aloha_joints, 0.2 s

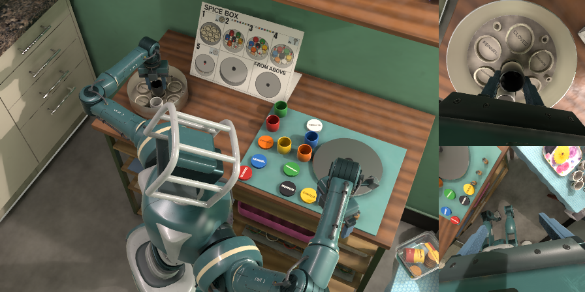R joints -14 139 44 107 141 -92 44, 351 -225 1132, 0 0 -100, 0 -100 0, 110. L joints 90 121 -92 93 -90 88 -144, 163 666 863, 0 0 -100, 90 -43 0, 47. Torso joints 306. Base. Camera -147 -690 2348, 22 54 -81, 90 -43 -4
[1.567, 2.108, -1.599, 1.615, -1.575, 1.538, -2.508, 0.42, -0.252, 2.427, 0.764, 1.859, 2.457, -1.611, 0.760, 1.00, 0.306, 0.000, 0.000, 0.000]

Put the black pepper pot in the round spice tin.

[1.566, 2.111, -1.621, 1.617, -1.576, 1.516, -2.508, 0.33, -0.253, 2.426, 0.764, 1.859, 2.457, -1.611, 0.760, 1.00, 0.306, 0.000, 0.000, 0.000]
